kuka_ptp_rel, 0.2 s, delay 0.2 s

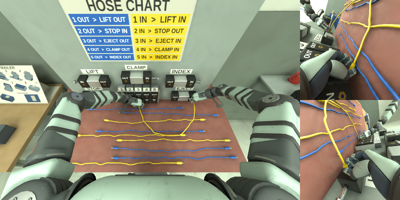R joints 96 42 29 61 -10 -46 -130, 580 -317 903, 36 3 -93, -8 100 0, 6, tips 14 31 103, 22 50 105, 6 49 105, -9 36 47. L joints 85 20 42 63 -2 -24 -114, 572 85 832, 23 -4 -97, -4 100 -5, 9, tips 13 -31 103, 19 -53 105, 5 -52 104, -8 -34 51. Torso joints 823. Base. Head 0 54. Camera 128 -2 1546, 58 0 -81, 0 -100 0

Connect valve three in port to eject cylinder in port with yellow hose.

R: PTP_REL {A1 0.11, A2 0.12, A3 -0.07, A4 0.16, A5 -0.02, A6 0.03, A7 -0.06}
R: GRIP(0.0)
L: PTP_REL {A1 1.70, A2 2.42, A3 2.84, A4 4.44, A5 3.76, A6 1.67, A7 -2.14}
L: GRIP(0.0)
L: SET_thumb({thumb_x 0.1, thumb_y 3.0, thumb_z 1.2})
L: SET_index({index_x 0.7, index_y -1.5, index_z 1.0})
L: SET_middle({middle_x -0.8, middle_y -1.5, middle_z 0.9})
L: SET_ring({ring_x 0.0, ring_y -1.0, ring_z -1.3})
